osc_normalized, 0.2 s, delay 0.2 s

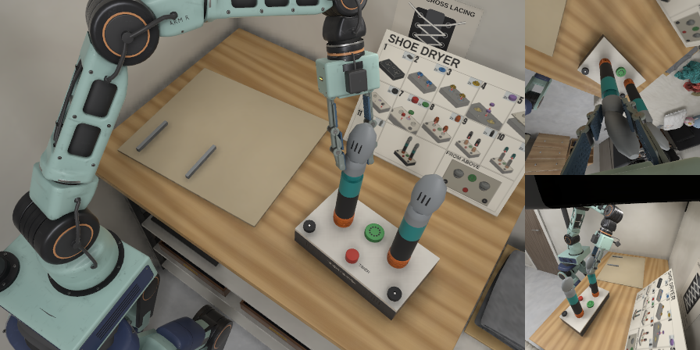R 418 -379 1078, -37 -37 -85, 70 -71 0, 41. Base. Camera -115 -528 1746, 49 33 -81, 52 -86 -4

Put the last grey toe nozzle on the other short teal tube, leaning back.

[-0.002, -0.001, -0.055, 0.000, 0.000, 0.000, 0.55, 0.000, 0.000, 0.000]
